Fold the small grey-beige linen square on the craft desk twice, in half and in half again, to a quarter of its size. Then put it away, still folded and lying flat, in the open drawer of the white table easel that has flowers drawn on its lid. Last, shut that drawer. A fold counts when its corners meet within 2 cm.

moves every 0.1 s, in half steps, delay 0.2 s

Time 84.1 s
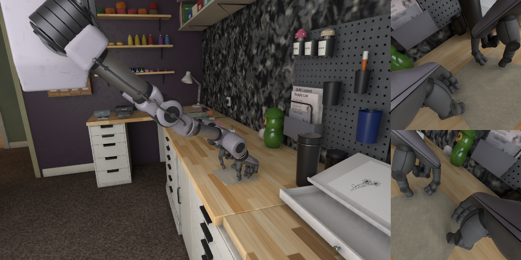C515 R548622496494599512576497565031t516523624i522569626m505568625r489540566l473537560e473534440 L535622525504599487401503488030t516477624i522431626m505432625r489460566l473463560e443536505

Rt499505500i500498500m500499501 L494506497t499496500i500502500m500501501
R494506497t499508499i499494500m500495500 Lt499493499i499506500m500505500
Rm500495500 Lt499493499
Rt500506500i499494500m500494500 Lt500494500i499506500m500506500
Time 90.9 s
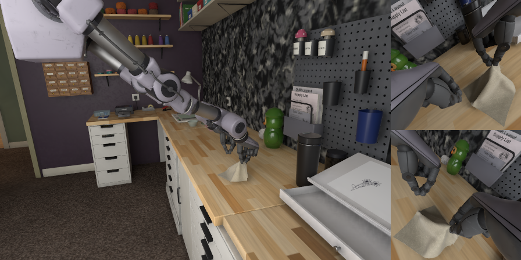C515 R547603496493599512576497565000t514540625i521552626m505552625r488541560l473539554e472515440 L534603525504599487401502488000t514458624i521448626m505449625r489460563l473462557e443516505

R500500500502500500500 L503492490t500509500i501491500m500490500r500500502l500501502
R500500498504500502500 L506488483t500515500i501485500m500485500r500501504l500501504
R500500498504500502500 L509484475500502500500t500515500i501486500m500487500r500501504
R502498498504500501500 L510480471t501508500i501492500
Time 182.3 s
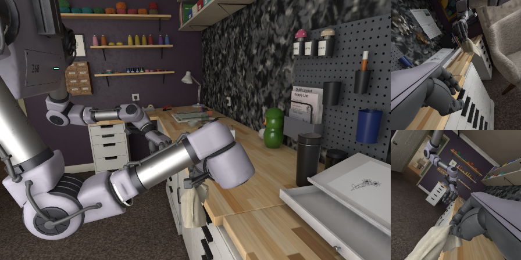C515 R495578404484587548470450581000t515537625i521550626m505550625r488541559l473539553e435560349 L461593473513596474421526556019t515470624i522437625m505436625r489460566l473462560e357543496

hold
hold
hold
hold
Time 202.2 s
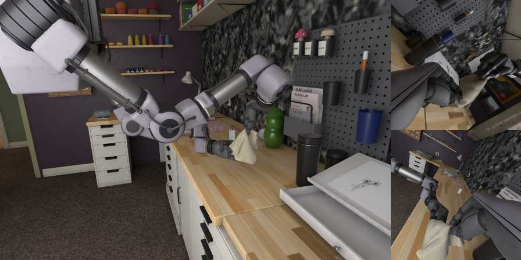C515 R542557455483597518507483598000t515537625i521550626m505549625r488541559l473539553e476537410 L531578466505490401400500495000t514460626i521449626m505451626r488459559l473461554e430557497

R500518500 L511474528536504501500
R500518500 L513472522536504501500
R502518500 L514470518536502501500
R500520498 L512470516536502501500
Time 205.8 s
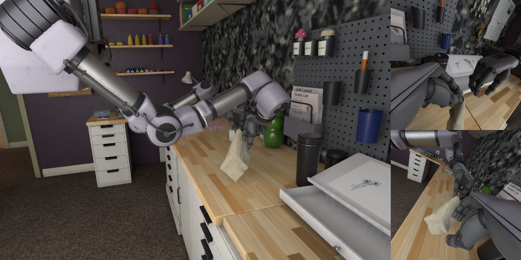C515 R542568455484597518507483598040t515519625i523574625m505574626r489540566l473538560e474540408 L538564480500564423400500500000t514460626i521449626m505451625r488459559l473461554e439554493

hold
hold
hold
Rt500501500i500499500 L500500502502500500500
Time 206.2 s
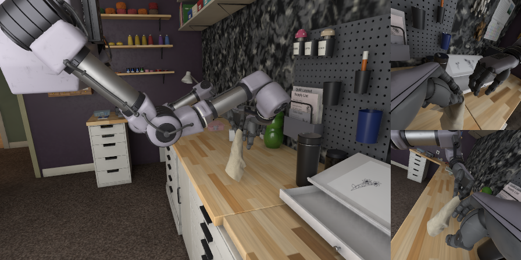C515 R542568455484597518507483598040t515519625i523574625m505574626r489540566l473538560e474540408 L538564480500564423400500500000t514460626i521449626m505451625r488459559l473461554e439554493

R501498494501502504500t500497500i500503500m500503500 L501498504506500501500
R504498486501506508500t500495500i500505500m500506500 L503494504510500499500
R509496477500512516500 L507488507516502500500
R510494469501518522500 L508486513522502501500
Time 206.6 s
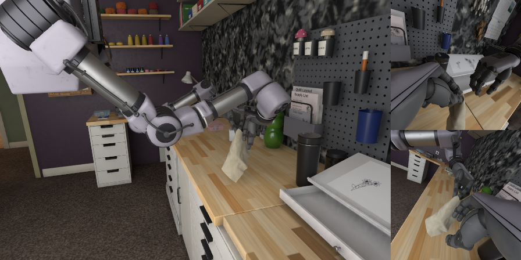C515 R542568455482596519509482598043t515518625i523576625m505576626r489540566l473538560e475540408 L538564481500566425400500500000t514460626i521449626m505451625r488459559l473461554e439554493

R511492465503522527500 L510484517526502499500
R509498463504522529500 L510484515526502499500
R506506469506522529500 L509488511522502501500
R504512472509522527500 L507490509516500500500
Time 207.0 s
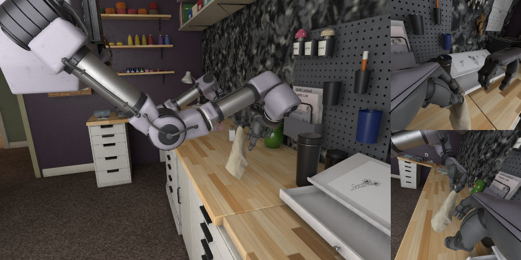C515 R544567448469592523524484596050t515515625i523579625m505580626r489540566l473538560e477540402 L540561485499577437400500501000t514460626i521449626m505451625r488459559l473461554e443552491

R501520478511522526500 L503494506512500500500
R497526479513522526500 L503496504510502499500
R496526481513522526500 L505496505510502499500
R496528481513522526500 L505496505510500499500
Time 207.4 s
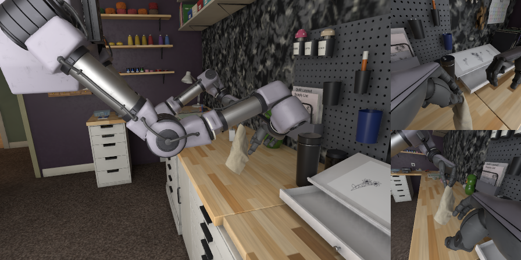C515 R544569443456582535543485589050t515514625i523579625m505580626r489540566l473538560e478542394 L541559487499584446400500502000t514460626i521449626m505451625r488459559l473461554e447549488

R496526481515522526500 L503498504508500501500
R496528481515522526500 L503498504508500501500
R496528481513522526500 L503496504508500499500
R494528481513522526500 L504496502508502499500
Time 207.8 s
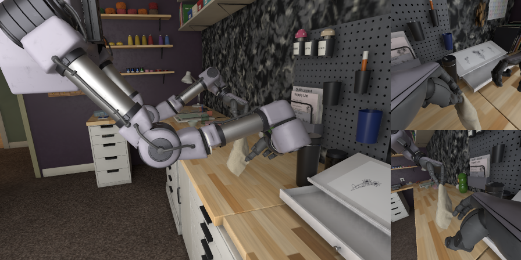C515 R543575440447568551559487579050t515514625i523579625m505580626r489540566l473538560e476545386 L542559488499588452400500502000t514460626i521449626m505451625r488459559l473461554e448548487

R494526481513522524500 L503496504510502499500
R494528483513522524500 L503496504510500499500
R496526483513522524500 L503496504508500501500
R496524483511520524500 L504498502508500501500
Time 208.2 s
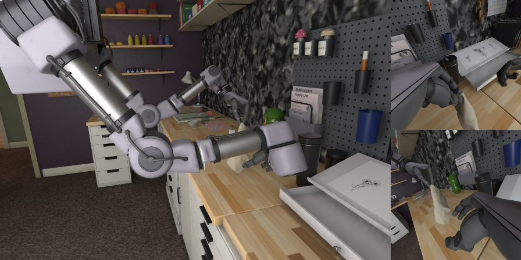C515 R542580436445552565573492567050t515514625i523579625m505580626r489540566l473538560e472548379 L543558489499591458400500503000t514460626i521449626m505451625r488459559l473461554e450547486

R496518487510514517500 L504498502
R497512492507510511500 L502500502504500501500
hold
hold
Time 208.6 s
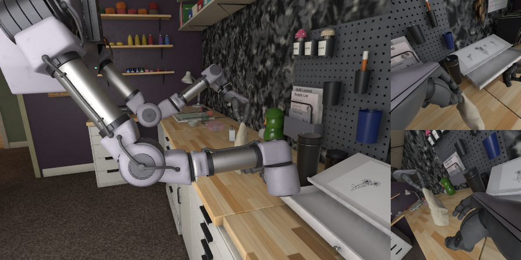C515 R541584434447539576582499557050t515514625i523579625m505580626r489540566l473538560e468551375 L544558490499592462400500503000t514460626i521449626m505451625r488459559l473461554e451546484

hold
hold
hold
hold
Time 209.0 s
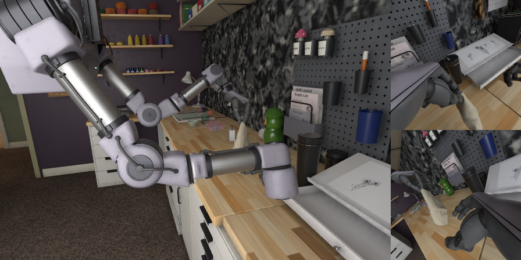C515 R541584434448538577583500556050t515514625i523579625m505580626r489540566l473538560e467551374 L544558490498593463400500503000t514460626i521449626m505451625r488459559l473461554e452546484

hold
hold
hold
hold
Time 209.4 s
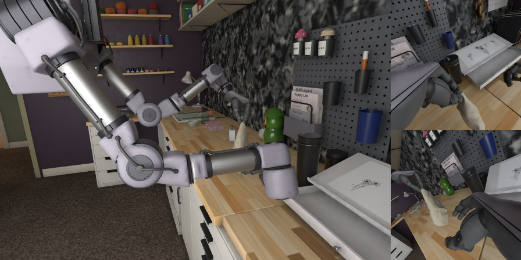C515 R541584434448538577583500556050t515514625i523579625m505580626r489540566l473538560e467551374 L544558490498593463400500503000t514460626i521449626m505451625r488459559l473461554e452546484

hold
hold
hold
hold
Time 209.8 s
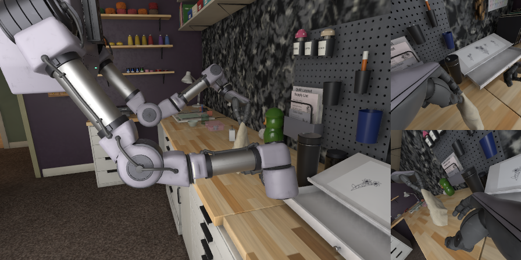C515 R541584434448538577583500556050t515514625i523579625m505580626r489540566l473538560e467551374 L544558490498593463400500503000t514460626i521449626m505451625r488459559l473461554e452546484

hold
hold
hold
hold
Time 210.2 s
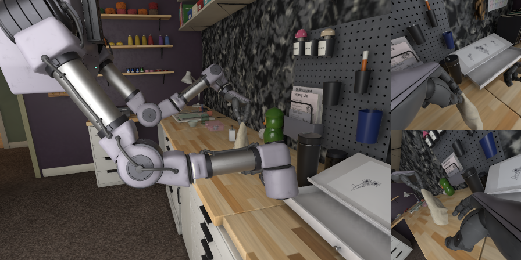C515 R541584434448538577583500556050t515514625i523579625m505580626r489540566l473538560e467551374 L544558490498593463400500503000t514460626i521449626m505451625r488459559l473461554e452546484

hold
hold
hold
hold
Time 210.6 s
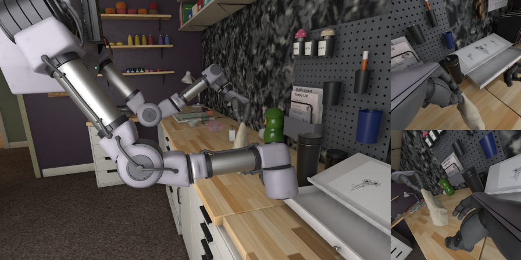C515 R541584434448538577583500556050t515514625i523579625m505580626r489540566l473538560e467551374 L544558490498593463400500503000t514460626i521449626m505451625r488459559l473461554e452546484

hold
hold
hold
hold
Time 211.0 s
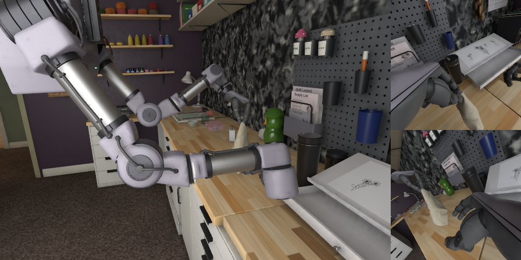C515 R541584434448538577583500556050t515514625i523579625m505580626r489540566l473538560e467551374 L544558490498593463400500503000t514460626i521449626m505451625r488459559l473461554e452546484

hold
hold
hold
hold
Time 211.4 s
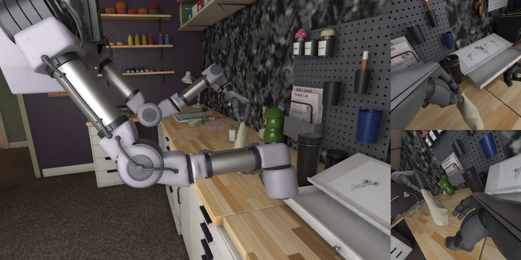C515 R541584434448538577583500556050t515514625i523579625m505580626r489540566l473538560e467551374 L544558490498593463400500503000t514460626i521449626m505451625r488459559l473461554e452546484

hold
hold
hold
hold
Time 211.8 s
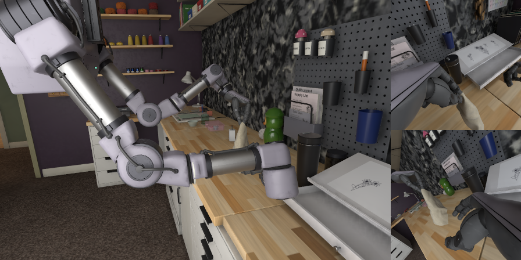C515 R541584434448538577583500556050t515514625i523579625m505580626r489540566l473538560e467551374 L544558490498593463400500503000t514460626i521449626m505451625r488459559l473461554e452546484

hold
hold
hold
hold
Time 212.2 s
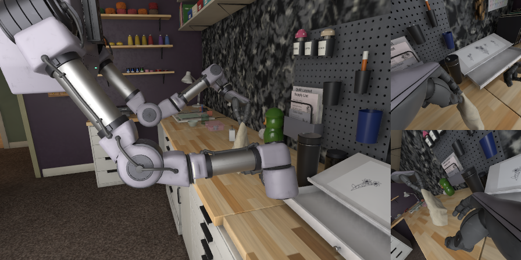C515 R541584434448538577583500556050t515514625i523579625m505580626r489540566l473538560e467551374 L544558490498593463400500503000t514460626i521449626m505451625r488459559l473461554e452546484

hold
hold
hold
hold
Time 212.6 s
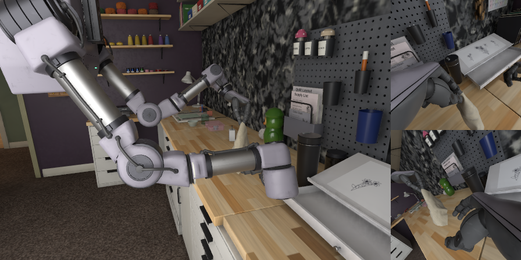C515 R541584434448538577583500556050t515514625i523579625m505580626r489540566l473538560e467551374 L544558490498593463400500503000t514460626i521449626m505451625r488459559l473461554e452546484

hold
hold
hold
hold
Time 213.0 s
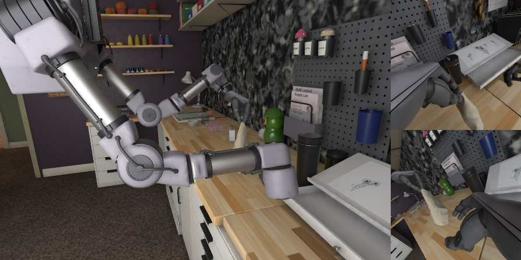C515 R541584434448538577583500556050t515514625i523579625m505580626r489540566l473538560e467551374 L544558490498593463400500503000t514460626i521449626m505451625r488459559l473461554e452546484

hold
hold
hold
hold
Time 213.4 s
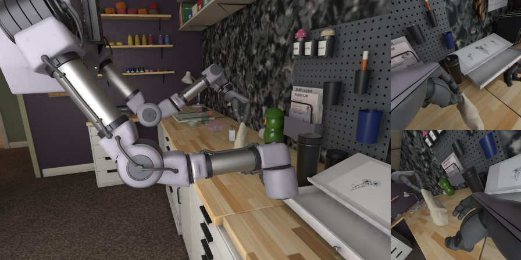C515 R541584434448538577583500556050t515514625i523579625m505580626r489540566l473538560e467551374 L544558490498593463400500503000t514460626i521449626m505451625r488459559l473461554e452546484

hold
hold
hold
hold
hold
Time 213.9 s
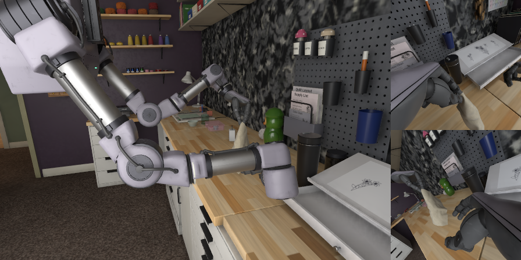C515 R541584434448538577583500556050t515514625i523579625m505580626r489540566l473538560e467551374 L544558490498593463400500503000t514460626i521449626m505451625r488459559l473461554e452546484

hold
hold
hold
hold
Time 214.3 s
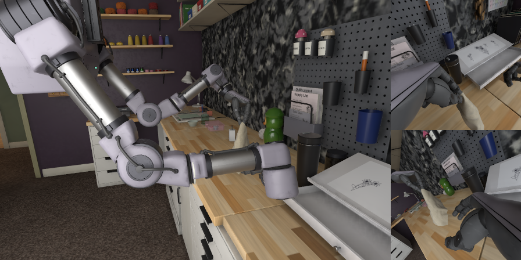C515 R541584434448538577583500556050t515514625i523579625m505580626r489540566l473538560e467551374 L544558490498593463400500503000t514460626i521449626m505451625r488459559l473461554e452546484

hold
L500498498500504498500
R500500502 L498498498501506496500
R502498502500498500500 L498496498503510494500
R501496504 L496496498505514493500
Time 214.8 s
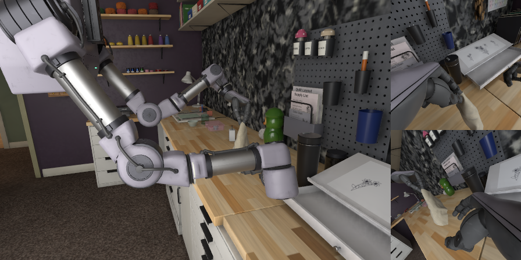C515 R541584434448538577583500556050t515514625i523579625m505580626r489540566l473538560e467551374 L544558490499593463400500504000t514460626i521449626m505451625r488459559l473461554e452546484

R503494504498496500500 L498494498505518491500
R503492504498494500500 L497494496507522491500
R505490507498494498500 L497492496509528489500
R505490507498496498500 L495492493508530487500
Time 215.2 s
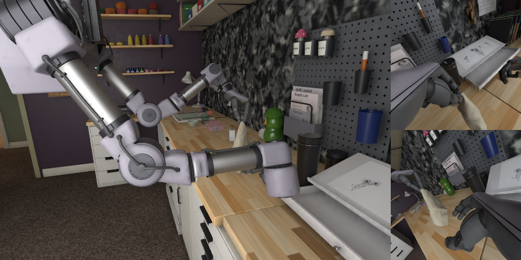C515 R541583434447538576582500558050t515514625i523579625m505580626r489540566l473538560e468551375 L543557489500594466401505514000t514460626i521449626m505451625r488459559l473461554e451546485

R503492506498494500500 L495492493508530487500
R503492506498494500500 L493492495510530487500
R507490507498494498500 L495492495510530487500
R505490507498494498500 L495492493508530485500
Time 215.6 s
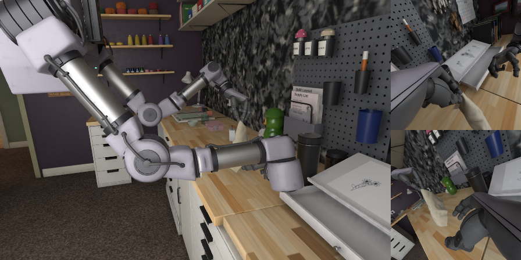C515 R542582436444539573579500561050t515514625i523579625m505580626r489540566l473538560e471549377 L542555488502596472407512535000t514460625i521449626m505451625r488459559l473461554e452546487

R505492507498494498500 L495492493508530485500
R505492507498496500500 L495492493508530487500
R505490509498496500500 L493492495506530487500
R505490511498494498500 L491492495506530487500
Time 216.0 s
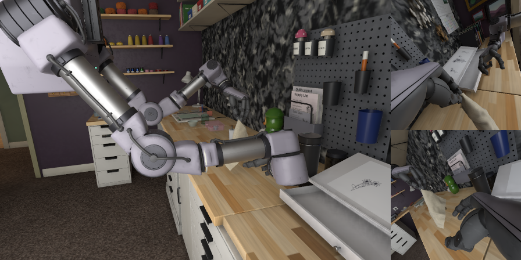C515 R543580437441541570576500564050t515514625i523579625m505580626r489540566l473538560e474547378 L541554487507597478419518556000t514460625i521449626m505451625r488459559l473461554e452546488

R504490513498494498500 L487494492504530484500
R506490513498494498500 L487492490500530484500
R506488515498494498500 L483494492498530484500
R508488517498494500500 L483494494498530484500
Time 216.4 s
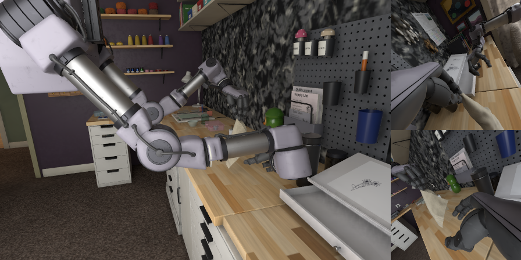C515 R544578439439542567574500567050t515514625i523579625m505580626r489540566l473538560e477545381 L540552486513597480436523573000t514460625i521449626m505451626r488459559l473461554e452545491

R506488517498494500500 L481494491498530484500
R508488517498494498500 L481494489496530483500
R508490517498494498500 L481494491494530485500
R508488517498494498500 L481494491494530485500
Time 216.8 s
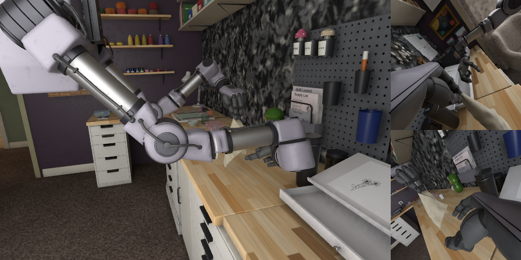C515 R545575442436544564571500571050t515514625i523579625m505580626r489540566l473538560e480541384 L536550484520595476458531585000t514460625i521449626m505451626r488459559l473461554e450546495

R506488517498494498500 L481494491496530483500
R506488517498494498500 L479494491496530483500
R506490515498494500500 L483494492496526485500
R506490515 L485494494496524487500
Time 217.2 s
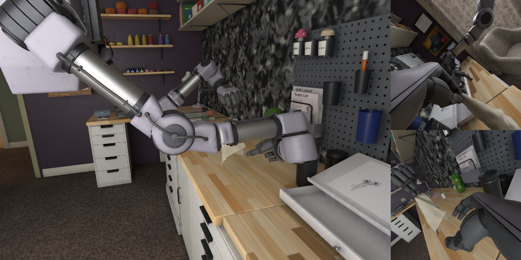C515 R547573446434546560568500574050t515514625i523579625m505580626r489540566l473538560e484538387 L532549482525591468482537591000t514460625i521449625m505450626r488459559l473461554e449547499

R504492513500496498500 L489496494497520490500
R503496508 L491498495497516492500
R503496506498498498500 L493498495497512494500
R503498504 L496498498499508496500
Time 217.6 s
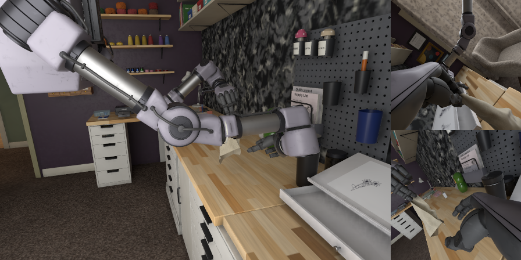C515 R548571449433546558565500576050t515514625i523579625m505580626r489540566l473538560e487534390 L529548480528588461502540592000t514460625i521449625m505450626r488459559l473461554e449547501

hold
L500500500500502500500
hold
hold
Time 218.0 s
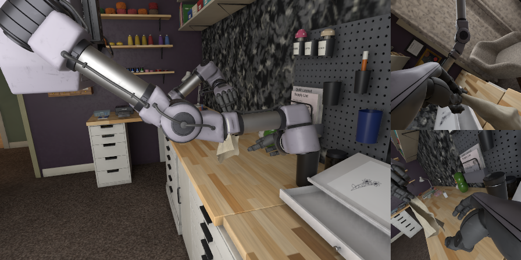C515 R548571450432547557564500577050t515514625i523579625m505580626r489540566l473538560e488532391 L528547479529586458509541591000t514460625i521449625m505450626r488459559l473461554e449546502

hold
hold
hold
hold
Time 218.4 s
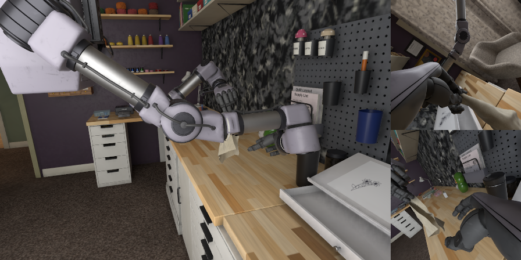C515 R549570450433547557564500577050t515514625i523579625m505580626r489540566l473538560e488532391 L528547479528586458509541591000t514460625i521449625m505450626r488459559l473461554e449546502

hold
hold
hold
hold
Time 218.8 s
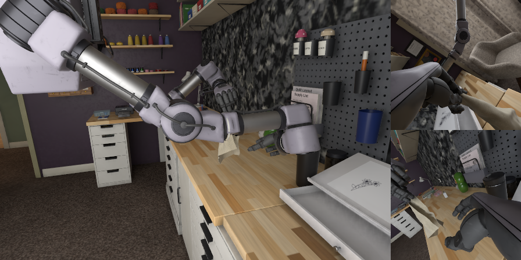C515 R549570450433547557564500577050t515514625i523579625m505580626r489540566l473538560e488532391 L528547479528586458509541591000t514460625i521449625m505450626r488459559l473461554e449546502

hold
hold
hold
hold
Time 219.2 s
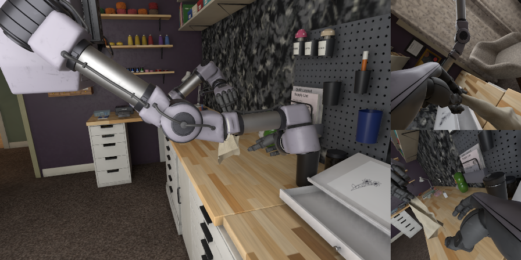C515 R549570450433547557564500577050t515514625i523579625m505580626r489540566l473538560e488532391 L528547479528586458509541591000t514460625i521449625m505450626r488459559l473461554e449546502

hold
hold
hold
hold
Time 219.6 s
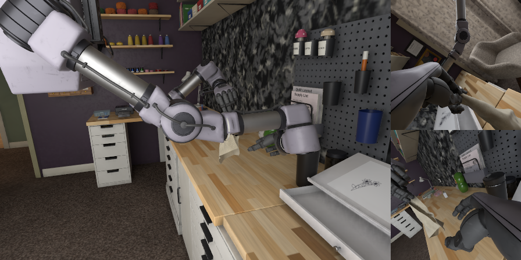C515 R549570450433547557564500577050t515514625i523579625m505580626r489540566l473538560e488532391 L528547479528586458509541591000t514460625i521449625m505450626r488459559l473461554e449546502

hold
hold
hold
hold
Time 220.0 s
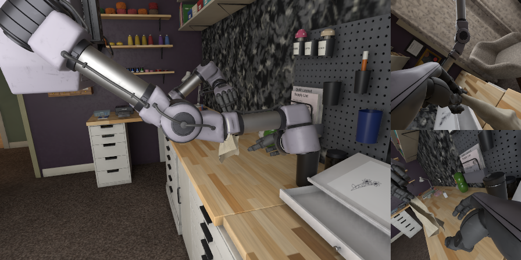C515 R549570450433547557564500577050t515514625i523579625m505580626r489540566l473538560e488532391 L528547479528586458509541591000t514460625i521449625m505450626r488459559l473461554e449546502

hold
hold
hold
hold
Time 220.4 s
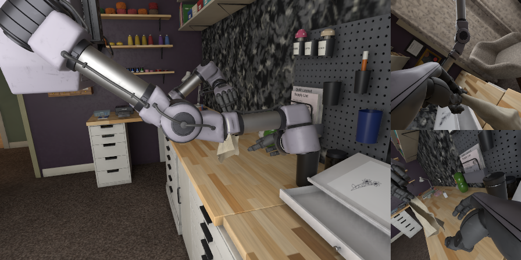C515 R549570450433547557564500577050t515514625i523579625m505580626r489540566l473538560e488532391 L528547479528586458509541591000t514460625i521449625m505450626r488459559l473461554e449546502

hold
R492502503502504502500t500503500i500499500m500498500
R481506508504510502500t500507500i500495500m500494500
R462512513505516505500 L498500500
R449516518507522507500t500505500i500495500m500494500
R445516521507526507500t501503499i500499500m500497499
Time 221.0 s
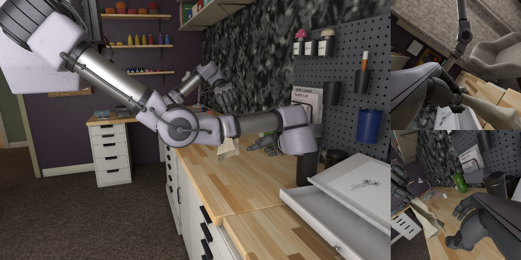C515 R547571451434546559567500574045t515517625i523577625m505577626r489540566l473538560e484537391 L528547479528586458509541591000t514460625i521449625m505450626r488459559l473461554e449546502

R447516521507526507500t501514497i499493499m500493498r500500498l500500498
R459512517507522505500t500501500i500498500m500499500r500500501l500499500
R474508511505514505500t500506499i500497499m500496499r500500499l500500499
R489502505t500493502i500502501m500502501r500500501l500500501
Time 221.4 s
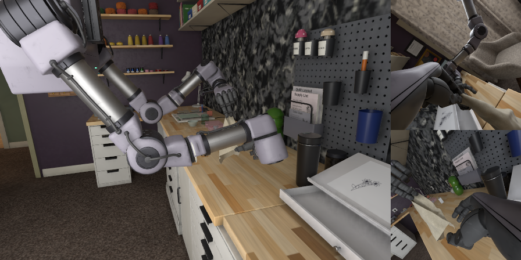C515 R536574455444540572579500561031t515526624i523572625m505570625r489540565l473538559e465552390 L528547479528586458509541591000t514460625i521449625m505450626r488459559l473461554e449546502

Rt500495501
R500500500m500503501
hold
hold
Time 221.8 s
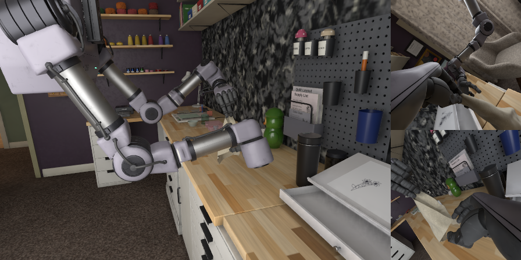C515 R533575457448538577583500556032t515524625i523571626m505570625r489540566l473537559e458555391 L528547479528586458509541591000t514460625i521449625m505450626r488459559l473461554e449546502

hold
hold
hold
hold
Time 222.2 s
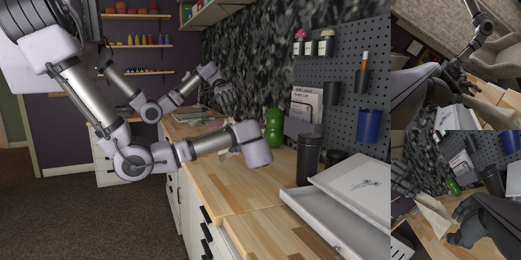C515 R533575457448538577583500556034t515523625i523572626m505571625r489540566l473537560e458555391 L528547479528586458509541591000t514460625i521449625m505450626r488459559l473461554e449546502

hold
hold
hold
hold
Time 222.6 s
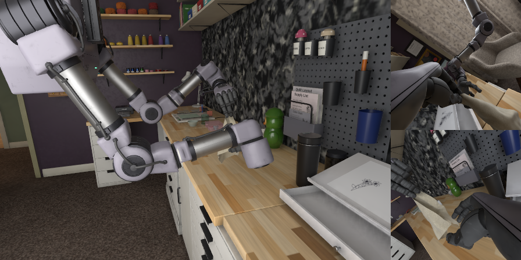C515 R533575457448538576583500556034t515523625i523572626m505571625r489540566l473537560e458555391 L528547479528586458509541591000t514460625i521449625m505450626r488459559l473461554e449546502

hold
R498500504
R495502507
R494504511
